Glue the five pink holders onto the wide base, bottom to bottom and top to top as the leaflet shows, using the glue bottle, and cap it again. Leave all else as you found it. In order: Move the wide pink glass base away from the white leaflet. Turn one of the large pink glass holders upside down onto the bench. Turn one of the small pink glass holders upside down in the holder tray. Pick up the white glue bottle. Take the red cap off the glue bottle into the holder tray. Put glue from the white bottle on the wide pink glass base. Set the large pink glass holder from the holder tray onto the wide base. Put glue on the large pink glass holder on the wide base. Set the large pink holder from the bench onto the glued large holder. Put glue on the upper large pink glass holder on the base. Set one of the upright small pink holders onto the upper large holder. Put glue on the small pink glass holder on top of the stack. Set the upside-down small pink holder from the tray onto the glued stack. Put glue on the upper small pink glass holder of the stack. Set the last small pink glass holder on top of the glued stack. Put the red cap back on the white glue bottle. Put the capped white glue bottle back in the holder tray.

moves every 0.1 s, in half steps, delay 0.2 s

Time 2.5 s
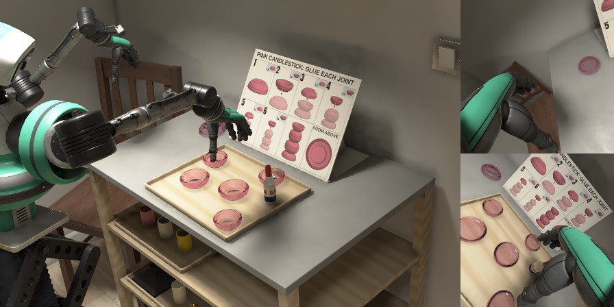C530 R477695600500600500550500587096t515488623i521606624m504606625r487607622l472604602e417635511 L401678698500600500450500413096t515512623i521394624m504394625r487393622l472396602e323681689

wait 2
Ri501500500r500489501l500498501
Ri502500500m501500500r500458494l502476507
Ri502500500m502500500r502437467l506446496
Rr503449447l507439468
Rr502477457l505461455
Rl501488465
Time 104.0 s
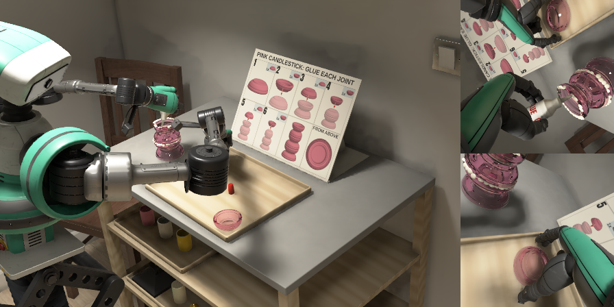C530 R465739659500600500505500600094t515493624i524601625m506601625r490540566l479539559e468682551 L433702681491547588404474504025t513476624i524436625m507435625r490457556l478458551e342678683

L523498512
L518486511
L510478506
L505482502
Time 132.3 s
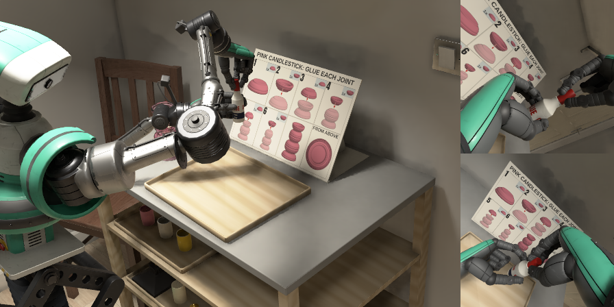C530 R486665631501600501568499573005t515536625i524555626m505556624r490543556l478542551e470650534 L487680632579487440439496421024t514476624i522436625m506437625r490457556l478458551e360727638

hold
Ri496487495m500490496 L497498499
L497504499
L497510499500500500500
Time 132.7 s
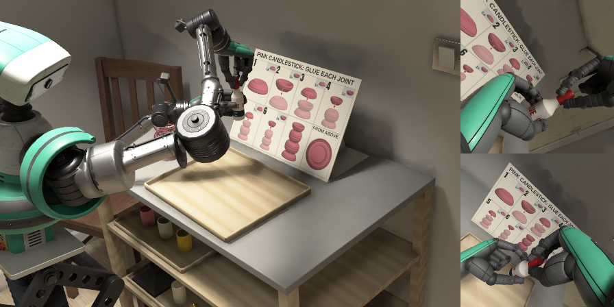C530 R486664631501600501568499573005t514536625i524555626m505556625r490543556l478542551e470650534 L487679632579486440439496421024t513476624i522436625m506436625r490457556l478458551e360727638

L500512500
L500510500
hold
Rt503520493i497487495m500491495
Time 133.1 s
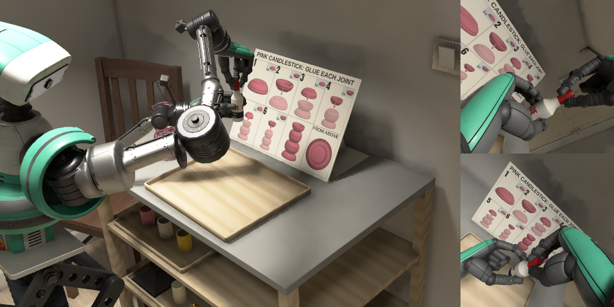C530 R486665631500600501568499573005t514536625i524555626m506557625r490543556l478542551e470650534 L486680632578486440439496421024t514476624i522436625m506437624r490457556l478458551e359728638

Rt503516494i498488495m500492496
hold
Ri497489496
Rt502517494
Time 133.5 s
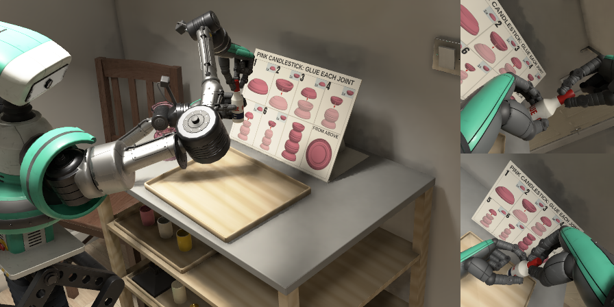C530 R486666631500600500568499573005t514536625i525555626m506557625r490543556l478542551e470650534 L486681632578486440439496421024t515476624i522436625m507437624r490457556l478458551e359728638

hold
L498500501
hold
hold
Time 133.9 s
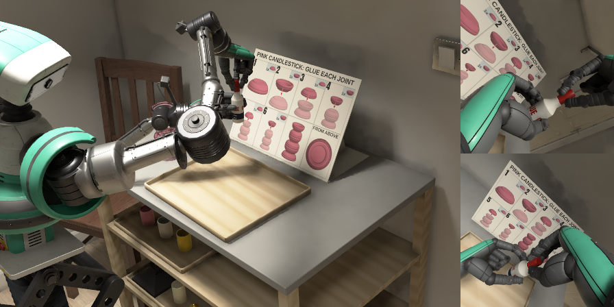C530 R486666631500600500568500573005t515536624i525554626m506557625r490543556l478542551e470650534 L486681632578486440439496421024t515476624i522436625m507437624r490457556l478458551e359728638

hold
Lt501480494i500510497m499509496
L498500501t499500500i500501500m500501500
Lt500501500i500499500m500499500
Lt500501500i499498500m500499500
Lt500501500i499498500m500498500
L498500501t500502500i499498500m500497500
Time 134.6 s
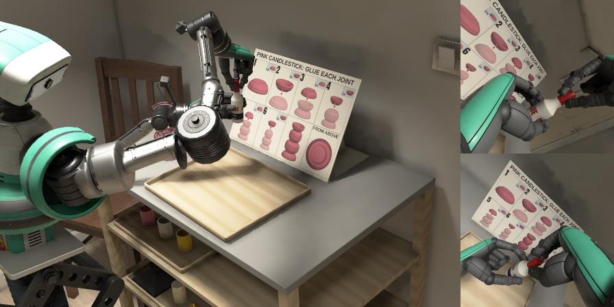C530 R486666631500600500568500573005t514535624i525554626m506557625r490543556l478542551e470650534 L486681632579486440439496421028t514478625i522435626m507436625r490457556l478458551e359728638

L495500503t500506500i500492500m500491500r500500503l500501503
L491500505t501509500i501487500m500486500r500501504
L482502513t501513500i502483500m500483500r500502507l501502506
L471504521501500502500t500515500i502482500m500483500l500501503
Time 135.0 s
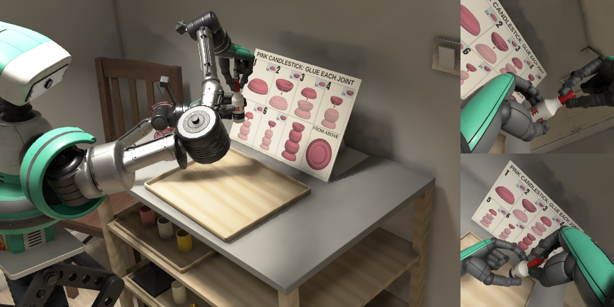C530 R486666631500600500568499573005t514536624i525554626m506557625r490543556l478542551e470650534 L486681632578486440439496421035t514481625i521431626m507431625r490458556l478458551e358728638

L450504537506500506500t500516500i501482500m500483500r500500504l500500503e451496555
R499502498 L433506552512502514500t500515500i500487500m500484500r500500502l500500502e431482585
R504514491 L425504563526504526500i500491499r500500502e428454614
R512532480500502500500e503512469 L428500563540508542500e435426626
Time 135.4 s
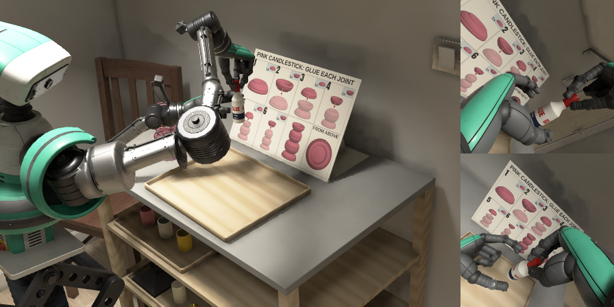C530 R487666631500600501568499573005t514536624i525554626m506557625r490543556l478542551e470650534 L480682637579489440439496421074t515498625i524409626m507409625r490459563l478460556e352728643

R522556462502504499500e504524450 L431498562549508550500r500500502l500500501e447406617
R529574449503504498500e503536432 L435498560550508552500i500499500
R531588441503504498500e499542425 L435498560550508552500
R533594440502504499500 L437498559550510552500l501501501
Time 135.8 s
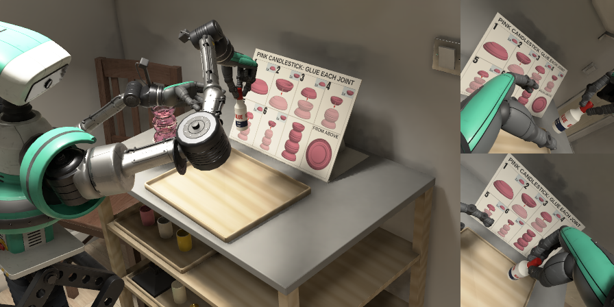C530 R489673627501600501569499572005t514536624i525554626m506557625r490543556l478542551e471653528 L465685650575524439437499422093t515507624i524400625m507399625r490459565l478460558e339716667

R533592440502506499500 L437498559550508552500
R534590442502506499500 L437500556550508552500
R534586442503506498500 L439502555550508552500
R533582445503504498500 L437506556550508552500
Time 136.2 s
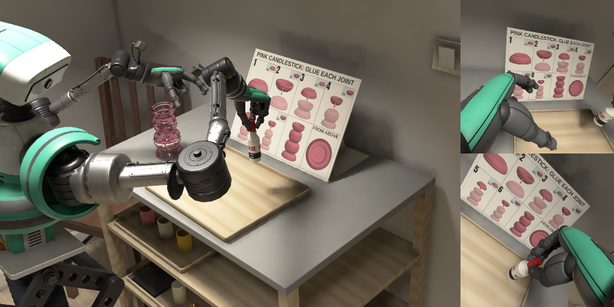C530 R496692615502600503571496570005t514536624i525554626m506557625r490543556l478542551e470661513 L451686662555568452433502426093t515507624i524399625m507399625r490459566l479461560e334698679

R526566456502504499500 L437508556550508552500e503438517
R516546471t503517495i497489495 L437508556547506551500e499438514
R508522486 L449508547538504543500
R503508496501500497500 L462506535527504528500
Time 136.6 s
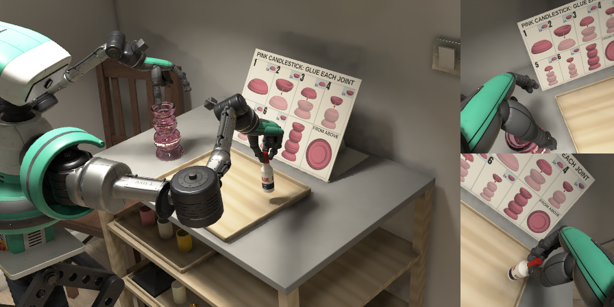C530 R502708604503600505574494567005t514536624i525554626m506557625r490543556l478542551e466667501 L436689675523595479428502431093t515507624i524399625m507399625r490459566l479461560e334685684

R500500500 L480504518515502514500
hold
hold
hold
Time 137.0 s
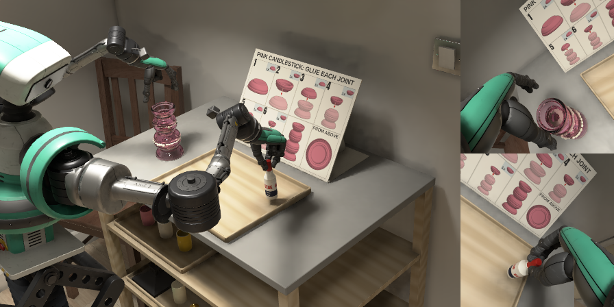C530 R503712602504600505574493567005t514535625i525553626m506557625r490543556l478542551e465668500 L427690684501600500426500433093t515507624i524399625m507399625r490459566l479461560e333678685

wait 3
R498498501
hold
Rt504518494
L500498500
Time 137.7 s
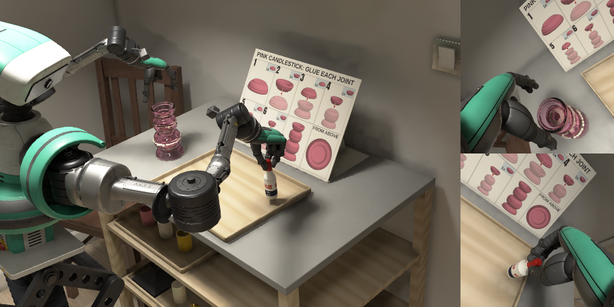C530 R503711603504600505574493567005t514535625i525553626m506557625r490543556l478542551e465668500 L427690683500600500426500433093t515507624i524399625m507399625r490459566l479461560e333678685

hold
R500506500497500504500t504517494i496490496m500493496 L500510500
R500518500494500506500 L500528500
R500524500493500504500t504516495m500493497 L500548500
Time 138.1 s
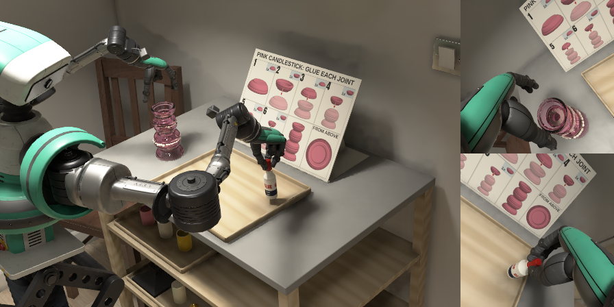C530 R503711603504600505574494567005t515535625i525554626m506556625r490543556l478542551e465668500 L427690684500600500426500433093t515507624i524399625m507399625r490459566l479461560e334678685

R500522500t504515495 L500562500
R500514500498500501500t503515495m500493497 L500554500
L499534498
L499514498
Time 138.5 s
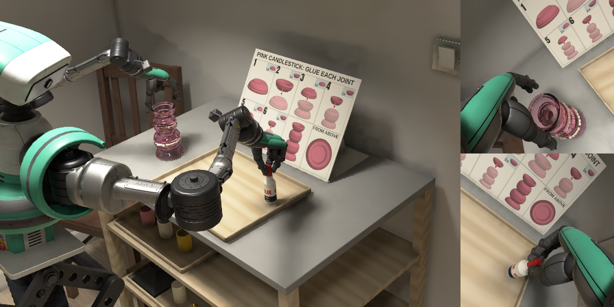C530 R503716603502600501574498567005t515535625i524554626m506557625r490543556l478542551e466669501 L428701684500600500426500433093t515507624i524399625m507399625r490459566l479461560e331682685

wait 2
Rt503518494i497489496
Rt503520493i497488495m499492496
Rt502510497i498494498m500496498 L500500500t500495500i500506500m500506500
R500500500t500499500i499500500m501500500 Lt500489500i500512500m500512500
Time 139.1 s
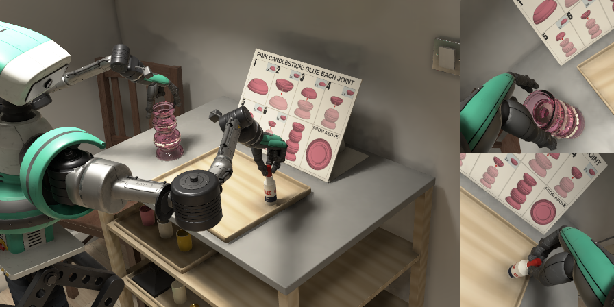C530 R503716603501600501574498567005t515535625i524554626m506557625r490543556l478542551e466669502 L427704683500600500426500433093t515507624i524399625m507399625r490459566l479461560e330684684

Ri500501500m500501500 L501502502t500489500i500512500m500512500
R500498500t500498500i500502500m500502500 Lt500490499i500512500m500512500
Rt500498500m500502500 Lt500490500i500505500m500505500
R498498501t500497500i500503500m500503500 Lt500499500i500501500m499500500
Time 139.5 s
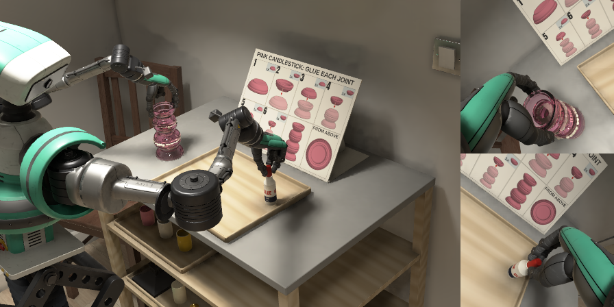C530 R503716603501600501574498567009t515533625i525556626m506558625r490543556l478542551e466669502 L428704684500600500426500433069t515496624i524412625m507412625r490459566l479461560e330684684

R498496501t500493500i500511499m500509500r500498503l500499503 Lt500492500i500503500m500503499r500500499l500500499
R500492500t500489499i499515499m500513500r500497504 Lt500485500i500507500m500507499r500500497l500500497
R500484500t500488499i499516499m500514500r500498506l501498506 Lt501479499i499510500m500510499
R500474500l500499503 Lr500500497l501500497
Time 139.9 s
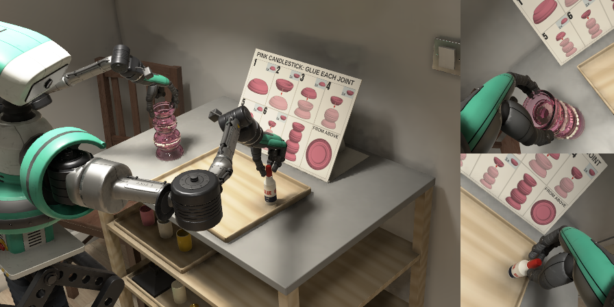C530 R503716603501600501574498567020t515528625i524563626m506564625r490542558l478541552e466669502 L428704684500600500426500433068t515495624i524413625m506413625r490459566l479461559e330684684

R498458488i500504500m500504500 Lt500479499i499511500m500510499r500500497l501499498
R494438469r500500502l500500502 Lr500500497l501499498
R486430446r500500502 L499496498r500500497l500500498
R478434425r500500502 L499494498r500500497l500500498
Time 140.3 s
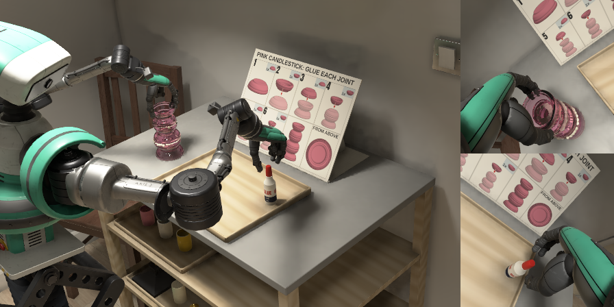C530 R503707600502600501574498567042t514518624i524575625m506575625r490540563l478540556e465667499 L428704684500600500426500433065t516494624i524414625m506414625r490460562l479460555e330684684

R477448423r500500502l501500502 L499490498
R482462439r500500502 L500486500r500499497l500499498
R488476463 L500484500
L500484500
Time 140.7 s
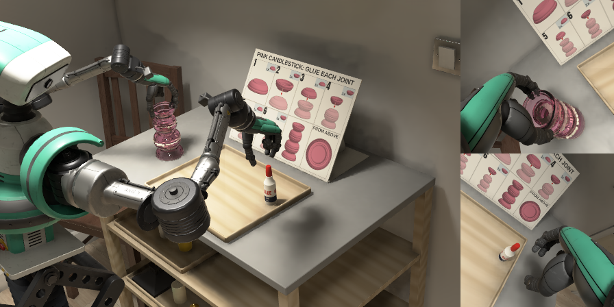C530 R499697587502600501574498567043t514518624i524575625m506575625r490540565l479539559e460666490 L428704684500600500426500433065t515494625i524414626m506413625r490460559l479460553e330684684

R498496497 Lr499499499l500499499
hold
hold
L499492498r500499499
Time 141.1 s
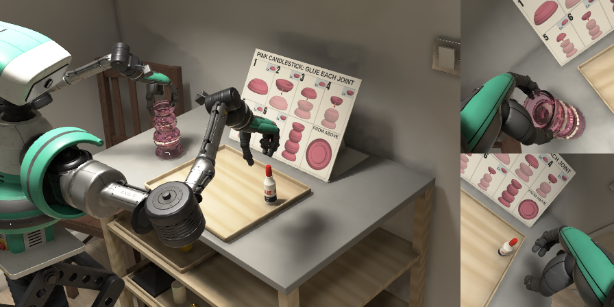C530 R498694584501600501574498567043t514518624i524575625m506575625r490540566l479540559e457665486 L428703684500600500426500433065t515494625i524414626m506413625r490458557l478459551e330684684

hold
R499500498 L499486498
hold
hold
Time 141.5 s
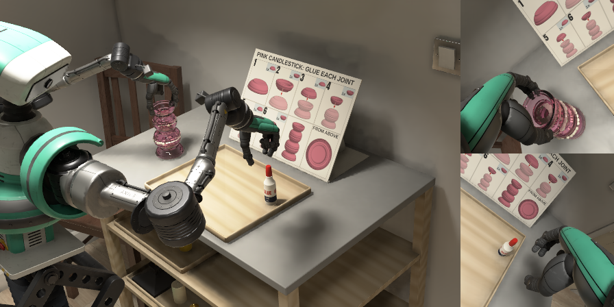C530 R498695584501600501574498567043t514518624i524575625m506575625r490540566l479540559e457665487 L428702684500600500426500433065t515494625i524414626m506413625r490457556l478458551e331683684

hold
hold
hold
R498498497
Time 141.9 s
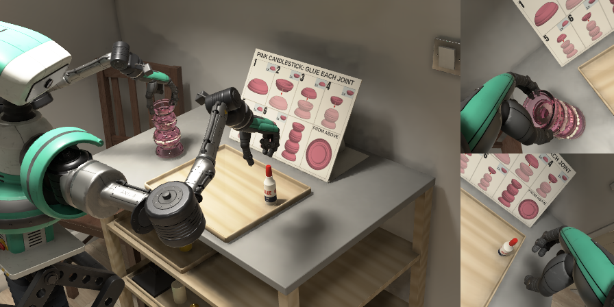C530 R498695584501600501574498567043t514518624i524575625m506575625r490540566l479540559e457665487 L428702684500600500426500433065t515494625i524414626m506413625r490457556l478458551e331683684

hold
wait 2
L497496499
L497500499
L499502498
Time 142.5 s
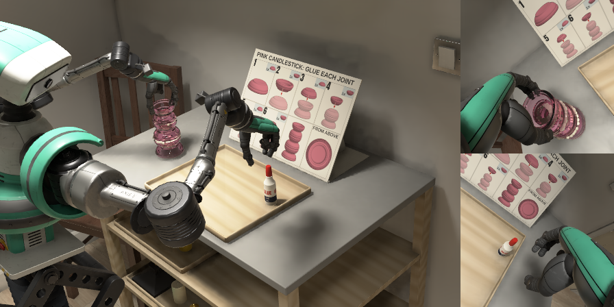C530 R498695584501600501574498567043t514518624i524575625m506575625r490540566l479540559e457665486 L428702684500600500426500433065t515494625i524414626m506413625r490457556l478458551e331683684

L499502498
L499502498
L496500497
L498498497
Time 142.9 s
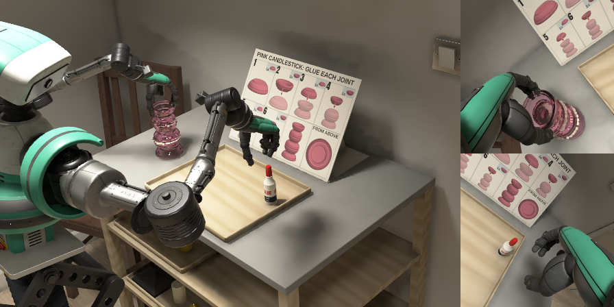C530 R498695584501600501574498567043t514518624i524575625m506575625r490540566l479540559e457665486 L428704684500600500426500433065t515494625i524414626m506413625r490457556l478458551e330684684

hold
L499498498
R499500498 Lt502480498i498511499
hold
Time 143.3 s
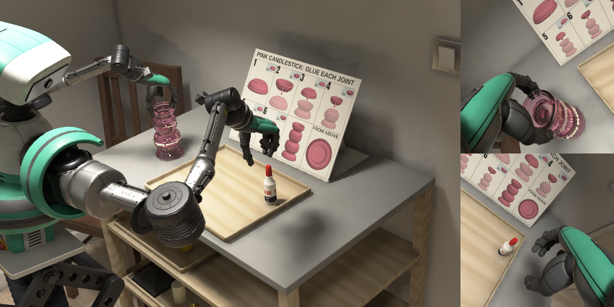C530 R498695584501600501574498567043t514518624i524575625m506575625r490540566l479540559e457665486 L428704683501600500426500433065t515494625i524414626m506413625r490457556l478458551e330684684

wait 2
L497500499t500485500i499509500m500508499
L497498499t500495500i500503500m500503500
Lt500501500i500499500m500499500
Lt500501500i500499500m500499500
Lt500502500i500498500m500498500
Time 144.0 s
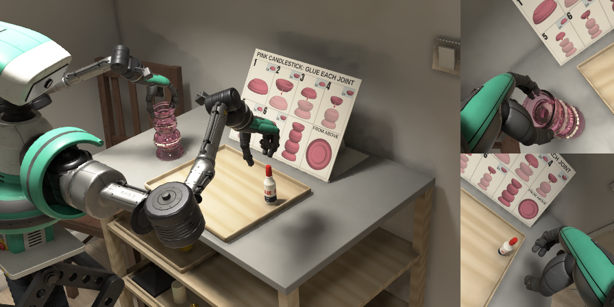C530 R498695584501600501574498567043t514518624i524575625m506575625r490540566l479540559e457665486 L428704683501600500426501433066t516494624i524413625m506413625r490457556l478458551e330684684

L497496499t500502500i499498500m500498500
L497494499t499505500i499495500m500495500r500501501l500501501
L500488500t499510500i499489500m500490500r500503503l500501504
L500478500t499510500m500490500r500502506l500501503e502484503
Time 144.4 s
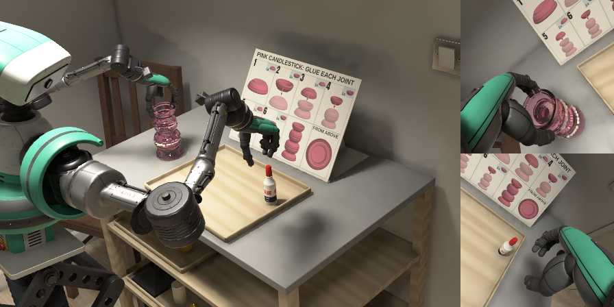C530 R498695584501600501574498567043t514518624i524575625m506575625r490540566l479540559e457665486 L427704683500600500426500433072t516497624i524409625m506410625r490457556l478458551e330684684

L497466499i500494500l501501506
L481448495t500502500r500500503
L460434490r500500502l501501504
L435430486r500500502l500500502
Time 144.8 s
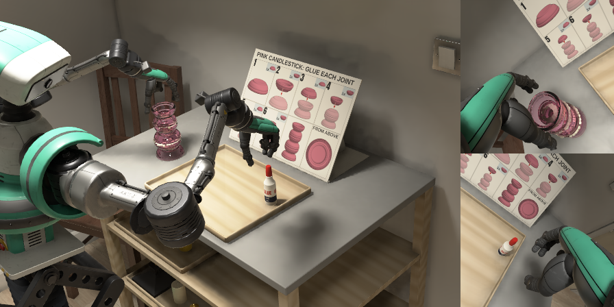C530 R498695584501600501574498567043t514518624i524575625m506575625r490540566l479540559e457665486 L426697683500600500426500433094t515508624i523399625m506399625r490460562l479460557e330681685

L420438485r500500502l500500501
L430454489r500500502l500500501
L452470492r500500502
L476484495
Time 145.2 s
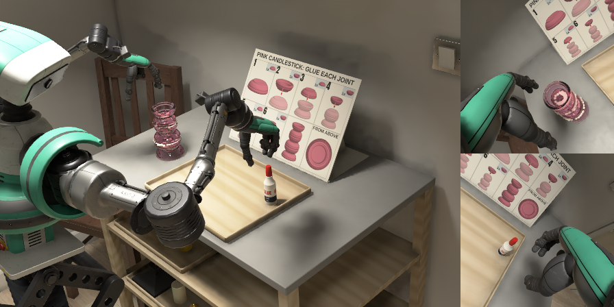C530 R498695584501600501574498567043t514518624i524575625m506575625r490540566l479540559e457665486 L413685681501600500426501433094t515508624i523399625m506399625r490460564l479461559e323677686

hold
hold
hold
L498500501
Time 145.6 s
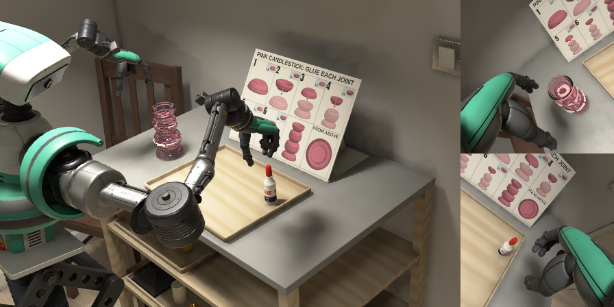C530 R498695584501600501574498567043t514518624i524575625m506575625r490540566l479540559e457665486 L409682680501600500426500433094t515508624i523399625m506399625r490460566l479461560e319675686

hold
hold
hold
hold
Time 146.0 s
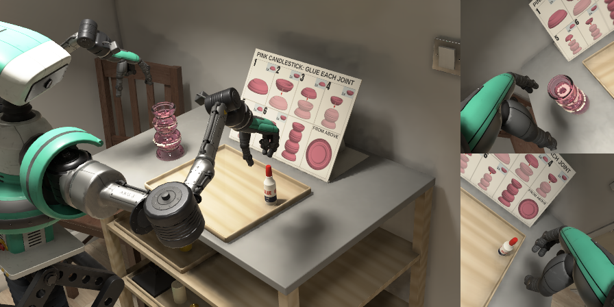C530 R498695584501600501574498567043t514518624i524575625m506575625r490540566l479540559e457665486 L409682680500600500426500433094t515508624i523399625m506399625r490460566l479461560e319675686

hold
hold
hold
hold
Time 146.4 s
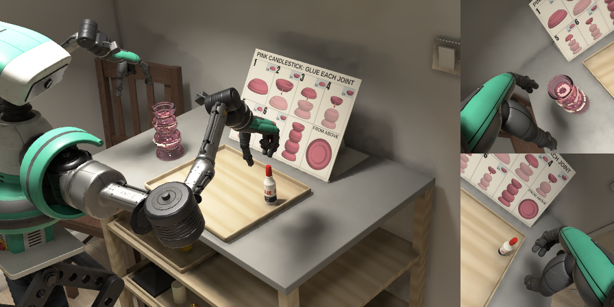C530 R498695584501600501574498567043t514518624i524575625m506575625r490540566l479540559e457665486 L409683680500600500426500433094t515508624i523399625m506399625r490460566l479461560e319675686

hold
hold
hold
hold
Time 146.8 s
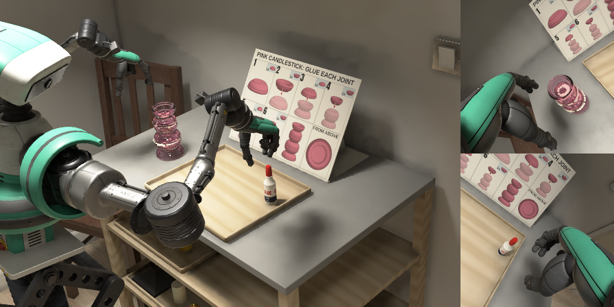C530 R498695584501600501574498567043t514518624i524575625m506575625r490540566l479540559e457665486 L409683680500600500426500433094t515508624i523399625m506399625r490460566l479461560e319675686

done
